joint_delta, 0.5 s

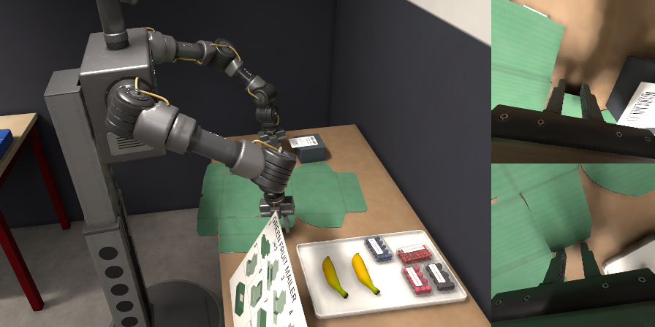R joints 64 17 -106 85 -65 -33 88, 474 -159 812, 16 -9 -98, 92 -35 18, 25. L joints 72 29 -118 68 -43 -10 37, 582 310 814, 18 1 -98, 98 -8 18, 25. Torso joints 882. Base. Camera 166 -1257 1835, 15 82 -55, 98 -21 -5

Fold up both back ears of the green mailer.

R549489532473466653461501 L547439502445376625492501 B500500500
